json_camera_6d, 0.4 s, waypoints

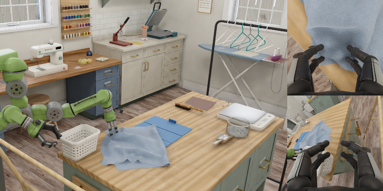R -442 225 1686, 82 54 20, -33 73 -59, 28, tips 19 -22 146, 18 22 147, -18 22 147, -18 -22 147. L -191 224 2135, 19 88 44, 18 41 -89, 59, tips 18 38 147, 18 -37 147, -18 -38 147, -18 38 147. Camera 1924, 5 -93 -36
{"right": {"position": [-0.442, 0.225, 1.686], "rotation": [0.466, -0.419, -0.779, -0.334, 0.732, -0.593], "gripper": 0.028, "thumb": [0.019, -0.022, 0.146], "index": [0.018, 0.022, 0.147], "middle": [-0.018, 0.022, 0.147], "ring": [-0.018, -0.022, 0.147]}, "left": {"position": [-0.191, 0.224, 2.135], "rotation": [0.966, -0.249, 0.076, 0.177, 0.414, -0.893], "gripper": 0.059, "thumb": [0.018, 0.038, 0.147], "index": [0.018, -0.037, 0.147], "middle": [-0.018, -0.038, 0.147], "ring": [-0.018, 0.038, 0.147]}}

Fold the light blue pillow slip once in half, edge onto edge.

{"right": {"position": [-0.442, 0.225, 1.687], "rotation": [0.466, -0.419, -0.779, -0.334, 0.732, -0.593], "gripper": 0.028, "thumb": [0.019, -0.022, 0.146], "index": [0.018, 0.022, 0.147], "middle": [-0.018, 0.022, 0.147], "ring": [-0.018, -0.022, 0.147]}, "left": {"position": [-0.171, 0.176, 2.118], "rotation": [0.967, -0.243, 0.079, 0.177, 0.413, -0.894], "gripper": 0.059, "thumb": [0.018, 0.038, 0.147], "index": [0.018, -0.038, 0.147], "middle": [-0.018, -0.038, 0.146], "ring": [-0.018, 0.038, 0.147]}}
